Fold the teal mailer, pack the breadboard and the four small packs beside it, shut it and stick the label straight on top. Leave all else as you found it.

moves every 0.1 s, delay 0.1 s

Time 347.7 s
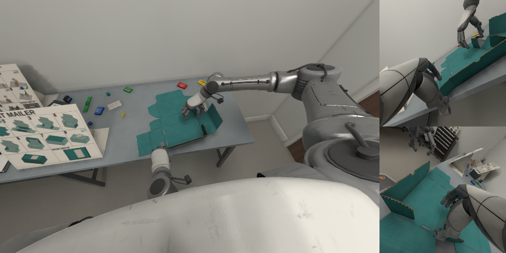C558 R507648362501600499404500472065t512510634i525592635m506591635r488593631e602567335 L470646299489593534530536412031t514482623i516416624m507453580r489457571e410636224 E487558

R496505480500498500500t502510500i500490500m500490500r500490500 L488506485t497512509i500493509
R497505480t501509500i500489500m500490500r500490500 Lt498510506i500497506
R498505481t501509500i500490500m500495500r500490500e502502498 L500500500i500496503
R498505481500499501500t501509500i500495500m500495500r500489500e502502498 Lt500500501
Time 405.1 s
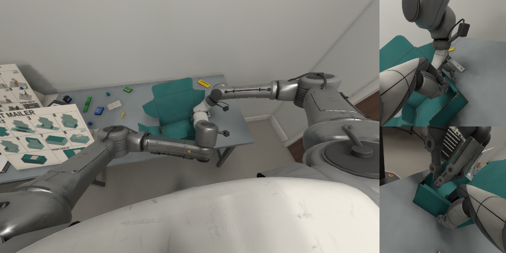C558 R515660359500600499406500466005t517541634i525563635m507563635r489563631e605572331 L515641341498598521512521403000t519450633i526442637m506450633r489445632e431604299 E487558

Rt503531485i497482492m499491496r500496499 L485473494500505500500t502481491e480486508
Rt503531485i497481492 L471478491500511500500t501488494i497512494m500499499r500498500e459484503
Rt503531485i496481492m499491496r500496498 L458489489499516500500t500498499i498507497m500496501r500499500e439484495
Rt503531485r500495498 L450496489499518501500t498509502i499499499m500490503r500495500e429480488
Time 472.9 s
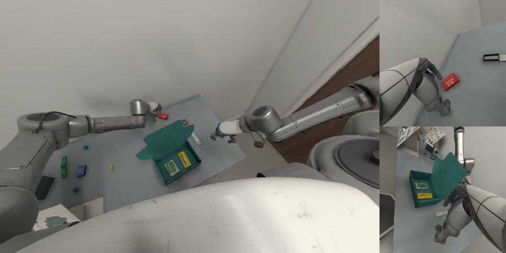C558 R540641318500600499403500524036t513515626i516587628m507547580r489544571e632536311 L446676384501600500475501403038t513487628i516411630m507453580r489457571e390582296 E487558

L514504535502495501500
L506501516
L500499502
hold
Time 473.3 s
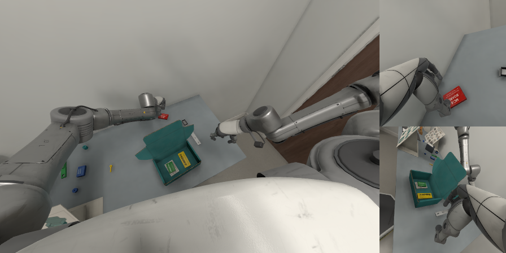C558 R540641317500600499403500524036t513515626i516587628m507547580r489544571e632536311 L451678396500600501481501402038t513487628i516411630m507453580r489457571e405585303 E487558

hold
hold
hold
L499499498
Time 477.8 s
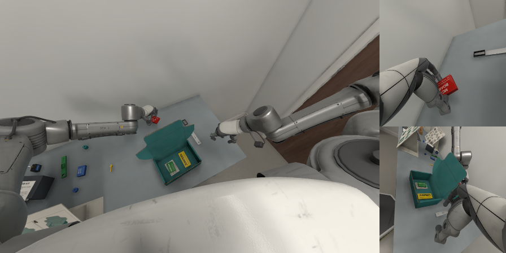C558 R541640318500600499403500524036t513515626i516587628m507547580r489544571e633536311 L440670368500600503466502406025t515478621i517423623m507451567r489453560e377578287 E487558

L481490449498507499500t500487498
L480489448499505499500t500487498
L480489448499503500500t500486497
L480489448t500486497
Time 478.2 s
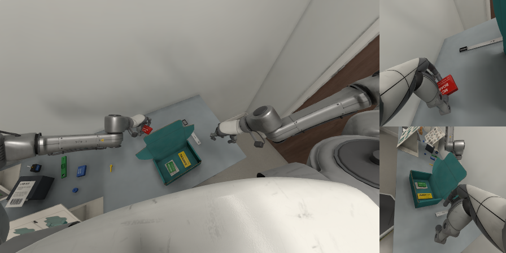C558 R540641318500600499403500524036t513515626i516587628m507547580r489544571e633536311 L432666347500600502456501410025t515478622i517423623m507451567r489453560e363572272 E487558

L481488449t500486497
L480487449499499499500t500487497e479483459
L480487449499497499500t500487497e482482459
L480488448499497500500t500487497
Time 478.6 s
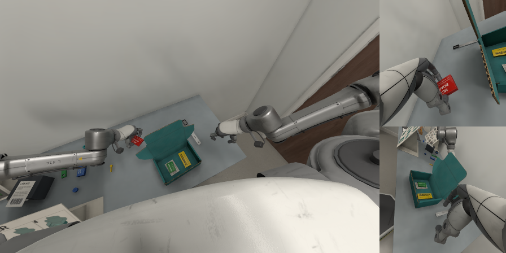C558 R540641318500600499403500524036t513515626i516587628m507547580r489544571e633536311 L424661326500600501456501410025t515478622i517423623m507451567r489453560e353567254 E487558

L482489448499498500500t500487497
L485491449t500487497
L492496452t500487498
L501501456500502500500t500487498
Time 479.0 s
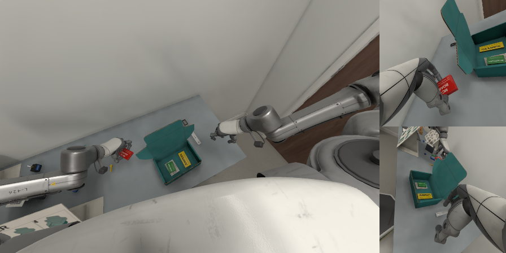C558 R540641318500600499403500524036t513515626i516587628m507547580r489544571e633536312 L417656305500600501459501409025t515478621i517423623m507451567r489453560e347560235 E487558

L510506460500505500500t500487497
L519511464499507500500t500486497e502510491
L527515470499508500500t500486497
L534518476499509500500t500487497
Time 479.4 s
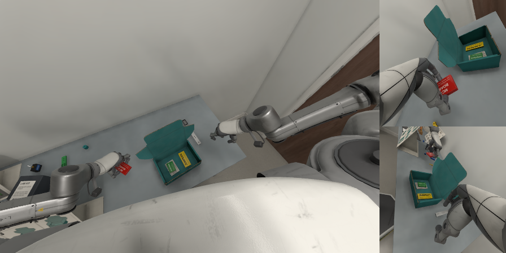C558 R540641318500600499403500524036t513515626i516587628m507547580r489544571e633536312 L420658288500600501454501411025t515478622i517423623m507451567r489453560e347561225 E487558

L538518484500509500500t500487497
L541515492500509500500t500487497
L544512501500509499500t500487498i502513497e514533532
L545508510500509499500t500487498e517530542
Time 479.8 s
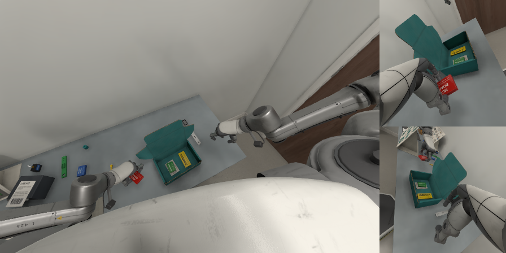C558 R540641318500600499403500524036t513515626i516587628m507547580r489544571e633536312 L436666281500600501443501418025t515478621i517423623m507451567r489453560e351575229 E487558

L547505518500509500500t500487497
L547503524500508500500t500486497
L547502527500508499500t500486497
L547501528500508499500t500487497e531516554
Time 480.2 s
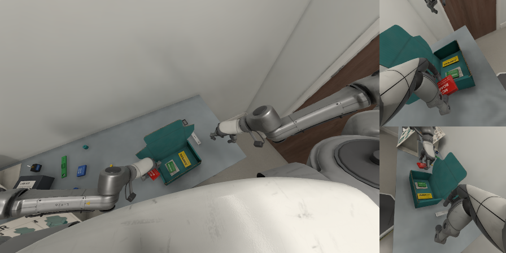C558 R540640318500600499403500524036t513515626i516587628m507547580r489544571e632536312 L455669288501600501433501426025t515478622i517423624m507451567r489453560e359588248 E487558

L546499528501508500500t500487497e533511554
L545500528501507500500t500487497e535508550
L544501527501507499500t500487497e536507545
L543503525500507499500t500487498e536505540
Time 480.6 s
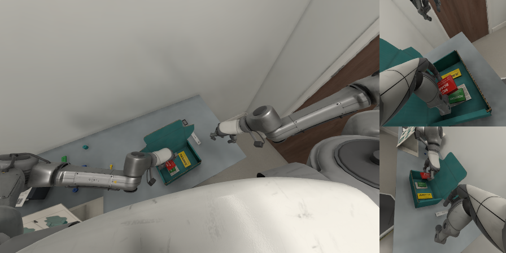C558 R540641318500600499403500524036t513515626i516587628m507547580r489544571e632536312 L475670301501600501425501434025t515478621i517423624m507451567r489453560e373593270 E487558

L534512520500505499500t500487498e532508528
L521524513501503499500t500487497
L509535505t500487497
L502539501t500487497
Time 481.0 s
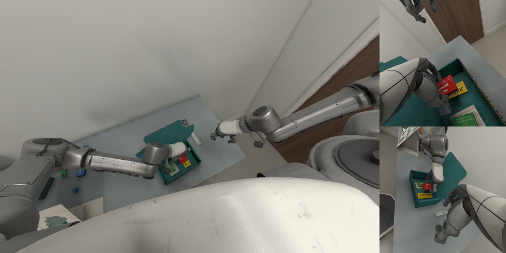C558 R540641318500600499403500524036t513515626i516587628m507547580r489544571e632536311 L489676310502600501420502440025t515478622i517423624m507451567r489453560e385597282 E487558

L499535499t500487497i502514495
L498527499501500500500t500487497
L499517498t500487498
Lt500487498
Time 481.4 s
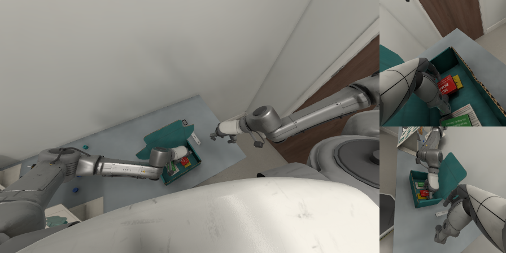C558 R540641318500600499403500524036t513515626i516587628m507547580r489544571e632536312 L490690311502600501419502441025t515478621i517423623m507451567r489453560e391606277 E487558

L499501499500500500500t500487498
Lt500486497i502513496
Lt500486497
L498500499t500493499i501507499
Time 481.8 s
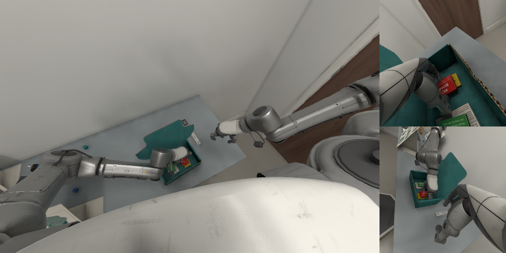C558 R540641318500600499403500524036t513515626i516587628m507547580r489544571e632536312 L490692311502600501419502441025t515478622i517423623m507451567r489453560e391607276 E487558

L498498499t500500501i500501500
L499497498t500501500i500499500
L499496498
L499489499t500500499i500500499e497492507
L499479499t500501500i500499500e494486511
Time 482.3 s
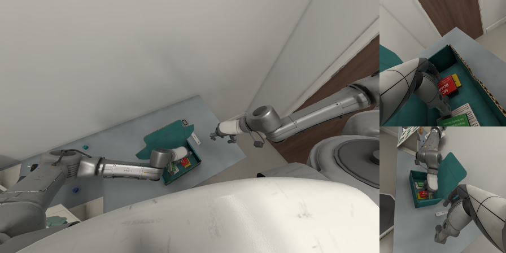C558 R540641318500600499403500524036t513515626i516587628m507547580r489544571e632536311 L490691310502600501419502441028t515480622i517421623m507451567r489453560e390607276 E487558

L498468498t499504504i499495501m500500501e491481513
L498458497t497511507i499490505m500501506r500502505e489475515
L491457493t499504503i499493504r500503507e483473510
L480464485t500500501m500500506r500503507e475475498
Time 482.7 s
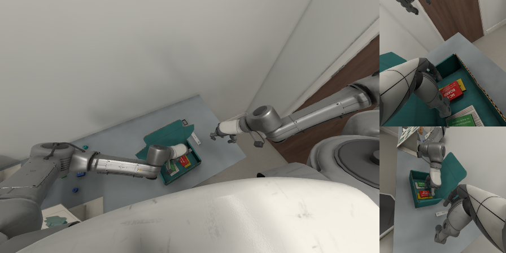C558 R540640318500600499403500524036t513515626i516587628m507547580r489544571e632536311 L490679310502600501419502441036t513486626i516416626m507452570r489454562e387599281 E487558

L468473477500499500500t501497499m500500506r500501505e468478485
L460480472m500501506r500500504
L456484470499499500500
L454485469499499501500
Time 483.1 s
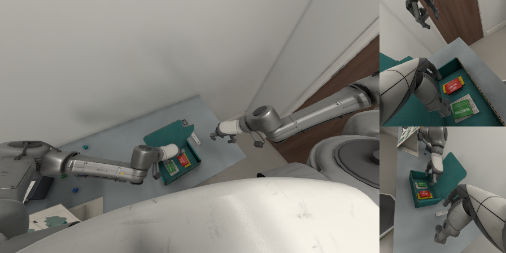C558 R540641318500600499403500524036t513515626i516587628m507547580r489544571e632536311 L478666302502600502420503440036t513485627i516412628m507453578r489457570e374590275 E487558

L455485469499499501500i500501500m500500501
L455486469e466468459
L455486471e468463458
L454487475e472459459
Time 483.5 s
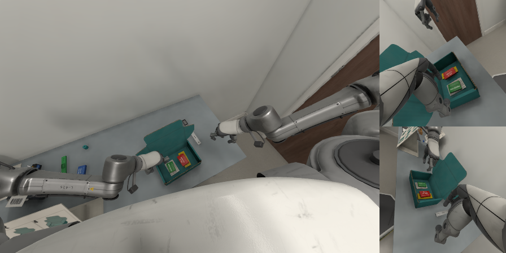C558 R540641318500600499403500524036t513515626i516587628m507547580r489544571e633536312 L460660290501600501421502439036t513486626i516413628m507453580r489456571e358579258 E487558

L453488482499502501500e477456463
L452489489499504501500e481452467
L451490496499506500500t500499499e486449474
L450490504499507500500e492449485
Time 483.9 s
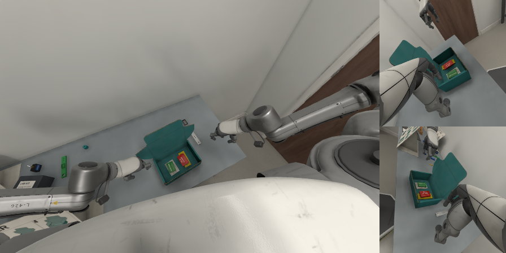C558 R540640318500600499403500524036t513515626i516587628m507547580r489544571e633536312 L440654282500600501419501441036t513486626i516413628m507453580r489456571e348561241 E487558

L448492511499509500500e496450498
L447492516500510500500
L446494518500510500500
L446496517499510501500
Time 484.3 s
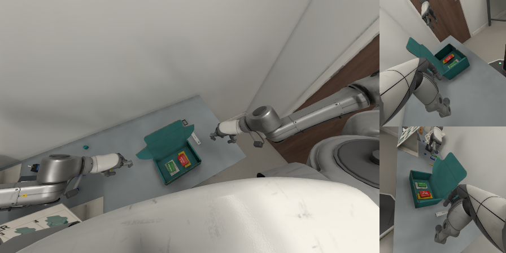C558 R540641318500600499403500524036t513515626i516587628m507547580r489544571e632537312 L419651286501600501412501452035t514485625i516413628m507453580r489457571e346541237 E487558

L446500515499509501500e505476517
L447504512500509501500e502493507
L449510507499508501500e500508503
L450515505499506501500e498516499
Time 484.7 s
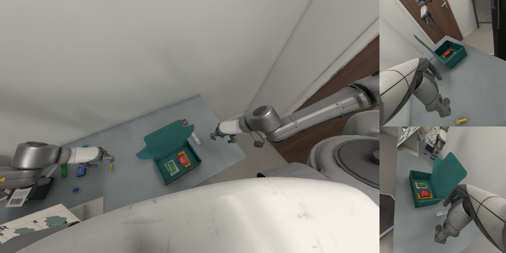C558 R540641318500600499403500524036t513515626i516587628m507547580r489544571e632536311 L396650292501600501407502464035t514485625i516413628m507453580r489456571e347531240 E487558

L451520503499505501500e498521500
L450522502500504500500e499522505
L451524501500503500500e501522511
L452525500
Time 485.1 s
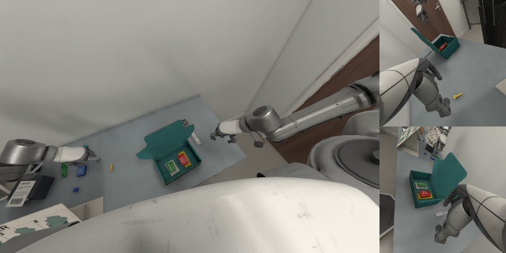C558 R541641318500600499403500524036t513515626i516587628m507547580r489544571e633536312 L375658294501600500404501472035t514485625i516413628m507453580r489456571e347539240 E487558

L453526499
L454526498
L455529497501499500500
L455529497501498500500
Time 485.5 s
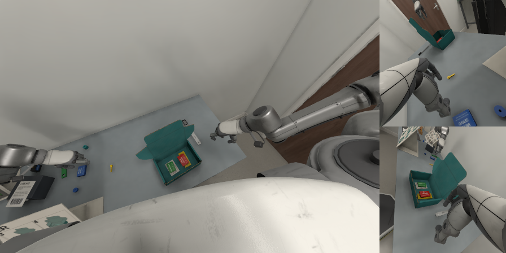C558 R541641318500600499403500524036t513515626i516587628m507547580r489544571e633536312 L354669294502600500404502473035t514485625i516413628m507453580r489456571e348550244 E487558

L465523497
L483511498
hold
hold
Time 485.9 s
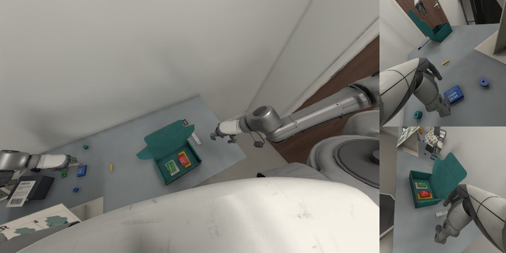C558 R541641318500600499403500524036t513515626i516587628m507547580r489544571e633536312 L340679293503600501404504472035t514485625i516413628m507453580r489456571e351564247 E487558

hold
hold
hold
L501499500
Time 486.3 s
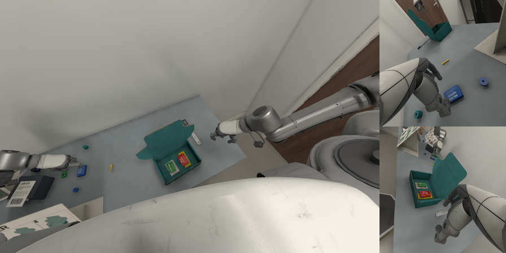C558 R541641318500600499403500524036t513515626i516587628m507547580r489544571e633536312 L340678293502600501404502472035t514485625i516413628m507453580r489456571e350564247 E487558

hold
hold
hold
L502514499500499500500
L502529500500498500500
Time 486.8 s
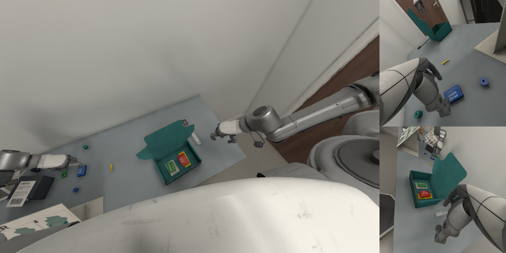C558 R541641318500600499403500524036t513515626i516587628m507547580r489544571e633536312 L340678293502600501404502472035t514485625i516413628m507453580r489456571e351564247 E487558

L502533500500498500500
L502527500
L502520499500499501500
L501514499t500499499i500502498
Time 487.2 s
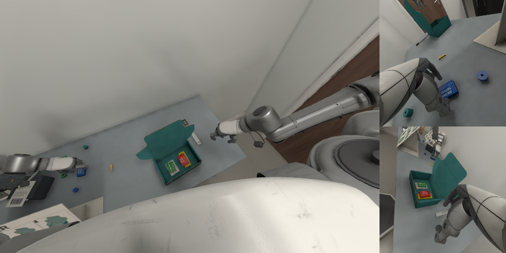C558 R541641318500600499403500524036t513515626i516587628m507547580r489544571e633536312 L341691293503600501405503469035t514485625i516413628m507453580r489456571e355577250 E487558

L501509499t501496497i501505496
L501506499
L502505499t501496498
Lt499498503i500502500m500500499
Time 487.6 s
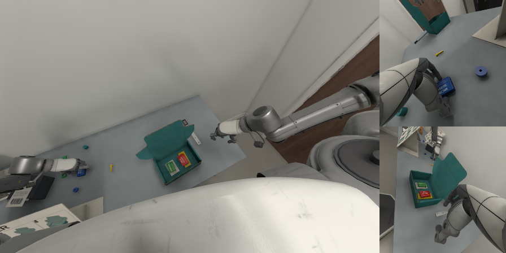C558 R540641318500600499403500524036t513515626i516587628m507547580r489544571e633536312 L340695294502600500405502469031t514482622i517418624m507453580r489456571e357583250 E487558

Lt500492501i501508498m500500497r500500497
Lt501486499i502514496m500500496
Lt501486497i502513496m500500496r500500497
Lt501486497i502511497m500500497r500500497
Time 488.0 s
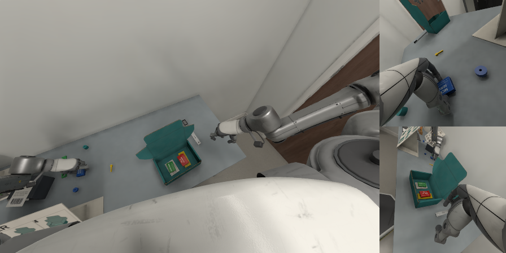C558 R540641318500600499403500524036t513515626i516587628m507547580r489544571e632536312 L340695294501600500405501469022t515477622i518425622m507453577r489456569e357583251 E487558

Lt501486498m500500497r500500497
L502502499t501486498i502511497m500500497r500500497
Lt500487498m500500497r500499497
Lt500487498m500500497r500499497
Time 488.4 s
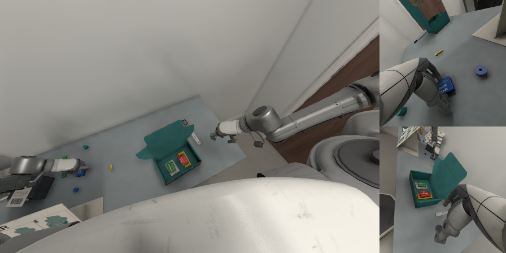C558 R540641318500600499403500524036t513515626i516587628m507547580r489544571e633536312 L340695294502600500405502469021t515476621i518426622m507453573r489456565e358583251 E487558

L502500498t501487498m500500497r500499497
L502496498t501487498m500499497
L502492499t501487498r500499499
L501487499t501487498m500499498r499498499e494485502
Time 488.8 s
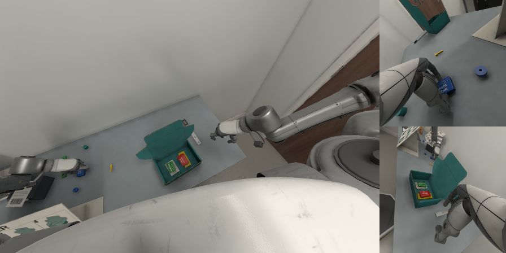C558 R541641318500600499403500524036t513515626i516587628m507547580r489544571e633536312 L340695293502600500405502469021t515476622i518426622m507453569r489455561e357582250 E487558

L501481499t500487497m500499499
L501475499t501487497i501512496
L502467500t501487497
L502458500t501488497
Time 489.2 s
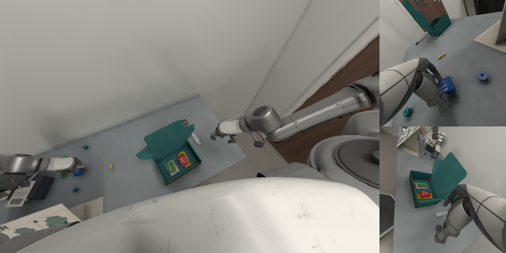C558 R541641318500600499403500524036t513515626i516587628m507547580r489544571e633536312 L341688293502600501405502469021t515476622i518426622m507451567r488453560e354573249 E487558

L501463499t501488497
L501480499t501487497
Lt501488497
Lt501488497
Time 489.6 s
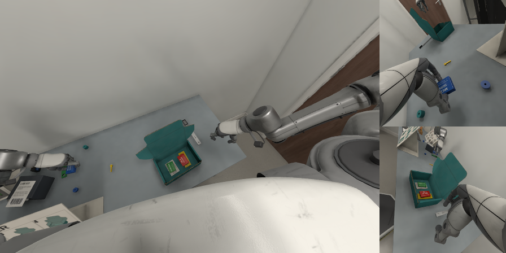C558 R541641318500600499403500524036t513515626i516587628m507547580r489544571e633536312 L341675294501600501405502469021t515476622i517426622m507451567r488453560e349560246 E487558

Lt501488497
L513495498500503500500t501488498
L534488498500507500500t501488498
L549483498500509501500t501488497e496473501
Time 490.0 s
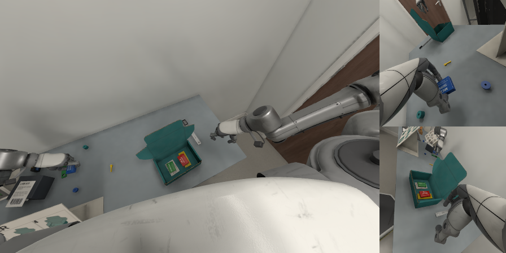C558 R541641318500600499403500524036t513515626i516587628m507547580r489544571e633536312 L343675293502600500405502470021t515476622i517426622m507451567r488453560e350559246 E487558

L554481498500510501500t501487497e498471502
L554481498500508500500t501487497
L554482498500506500500t501488497
L553482496t500488497
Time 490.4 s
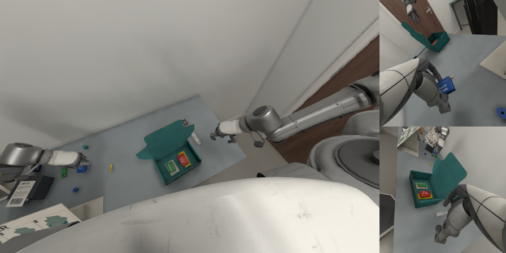C558 R540641318500600499403500524036t513515626i516587628m507547580r489544571e633536312 L363668293500600501401500483021t515476622i517426622m507451567r488453560e348547245 E487558

L553480496499499499500t500488497e499488495
L553480495499496499500t500488498
L552481494500494499500t500488498
L552484493500492499500t500488497
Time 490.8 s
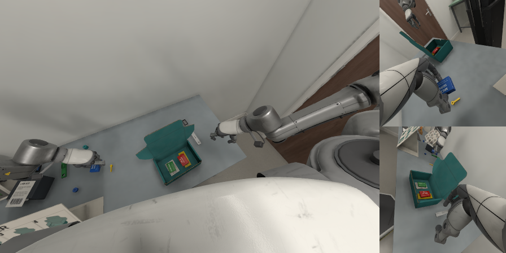C558 R541640318500600499403500524036t513515626i516587628m507547580r489544571e633536312 L386660292500600500401500483021t515476622i518426622m507451567r488453560e347540243 E487558

L552487491500491499500t500487497
L553490488500491499500t500487497
L554492486500491499500t500487497
L555495485501491499500t500488497
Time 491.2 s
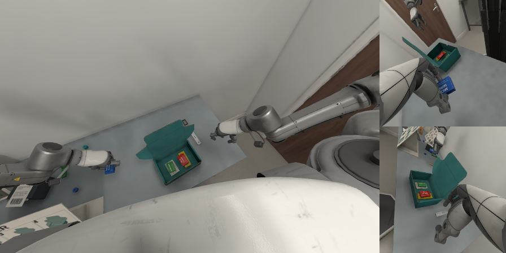C558 R540640318500600499403500524036t513515626i516587628m507547580r489544571e633536312 L408655289500600499404500471021t515476622i518426622m507451567r488453560e347538244 E487558

L553499484501490499500t500488497
L552503488501491499500t500488498
L551506494500492499500t500488498
L549509501500493499500t500487498
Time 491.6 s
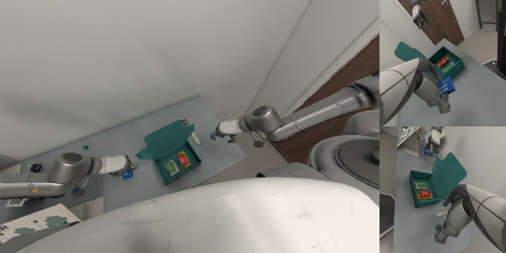C558 R540640318500600499403500524036t513515626i516587628m507547580r489544571e632536312 L430655283500600500409500458021t515476622i518426622m507451567r488453560e349546249 E487558

L548512507501494500500t500487497
L547515514501495500500t500487497
L546518520501496499500t500487497
L545520523501496499500t500487497
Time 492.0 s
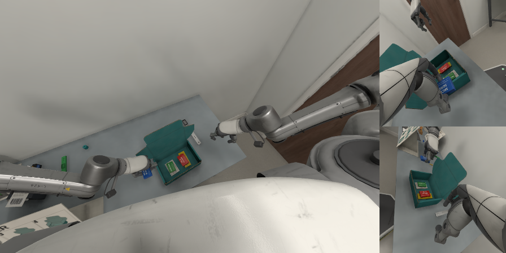C558 R540640318500600499403500524036t513515626i516587628m507547580r489544571e632536312 L451660286501600499414500449021t515476622i518426622m507451567r488453560e356563264 E487558

L544521524502496499500t500487497
L538524522502497499500t500487497
L527530516501498499500t500487497
L515536510t500488497e520531502
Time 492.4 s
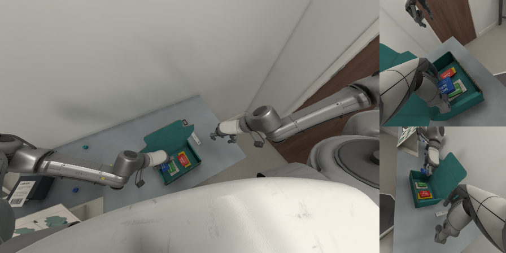C558 R540641318500600499403500524036t513515626i516587628m507547580r489544571e632536311 L469669296502600500417501445021t515476622i518426622m507451567r488453560e369579277 E487558

L505541503501499500500t500488497e514531493
L499538500t500488497e509527488
L498529499t500488497e506521488
L498517499t500488498e504512492
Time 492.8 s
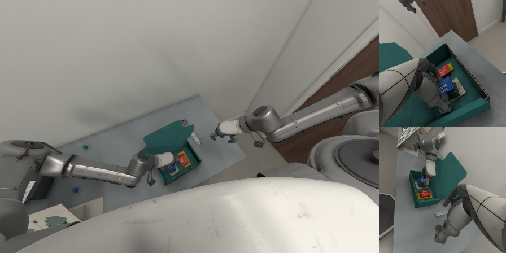C558 R540641318500600499403500524036t513515626i516587628m507547580r489544571e632536311 L473685299502600500417501444021t515476622i518426622m507451567r488453560e376592276 E487558

L499508499t500488498
Lt500488498
Lt500487497i502512496
L499500500t500487497
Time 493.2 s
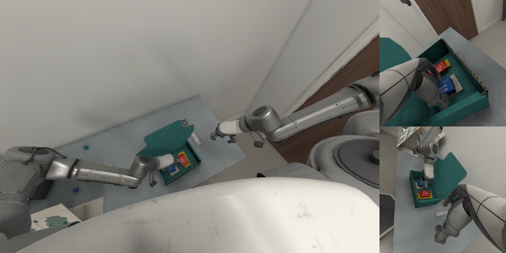C558 R540641318500600499403500524036t513515626i516587628m507547580r489544571e632536312 L473690299502600501417502444021t515476622i518426622m507451567r488453560e377595274 E487558

Lt500489498i502511497
R499495514500504500500t499497503i500503503 L499499499t500495499i501505498
R497489534500509500500t500498502i500500501 L499498499t500501500i499500500
R496485547500513500500t500498502i500503503 L500497499
R496484550500514500500t500498502i500501502 L500497500i500499500
